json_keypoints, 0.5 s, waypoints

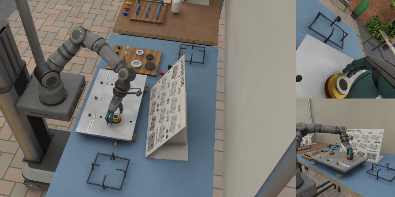R 444 -150 64, 1 0 -100, -47 -88 -1, 62, tips 12 2 104, 20 77 106, 6 76 105. Base. Camera 713 -1008 1229, -9 65 -76, 98 17 3
{"arm": {"points": [442.5, -150.1, 183.7, 463.3, -113.6, 64.1, 424.7, -186.1, 63.4], "thumb": [12.4, 1.6, 104.4], "index": [20.0, 76.7, 105.6], "middle": [5.9, 76.1, 105.4]}, "base": [0.0, 0.0, 0.000]}

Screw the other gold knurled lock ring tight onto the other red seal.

{"arm": {"points": [441.5, -149.5, 185.1, 418.4, -116.8, 64.8, 468.0, -182.4, 65.5], "thumb": [12.0, 1.5, 104.4], "middle": [5.9, 75.7, 105.4]}, "base": [0.0, -0.3, 0.000]}
